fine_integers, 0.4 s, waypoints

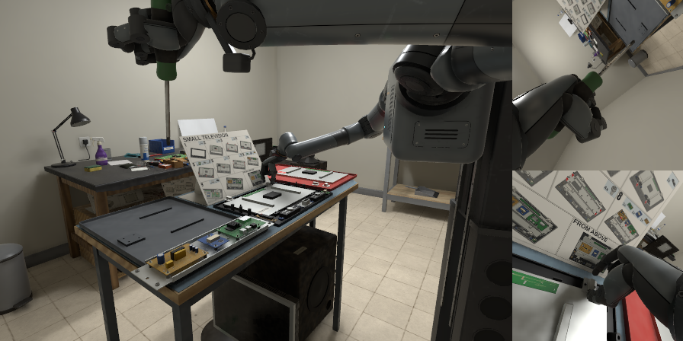R 586 -423 37, 4 0 -100, 84 -54 4, 18, tips 17 22 124, 26 70 125, 6 44 74, -13 41 66. L 514 492 453, 88 45 -12, -44 89 13, 0, tips 23 -35 94, 25 -44 66, 6 -38 65, -13 -38 60. Base. Camera 202 795 370, 34 -92 -22, -94 -34 -1
58639,-42343,3743,27347,14997,580,1811,1675,2215,12373,2560,6992,12514,560,4360,7374,-1317,4077,6582,51366,49240,45323,-2920,16907,4525,0,2290,-3537,9362,2489,-4428,6592,560,-3814,6547,-1305,-3790,5955,0,0,0

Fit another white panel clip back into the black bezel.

58471,-42276,4269,27349,14996,577,1813,1664,2235,12338,2596,7020,12514,560,4360,7485,-1323,4083,6573,51363,49236,45328,-2922,16923,4522,0,2267,-3610,9368,2478,-4513,6387,560,-3738,5956,-1329,-3784,5954,0,-2,2
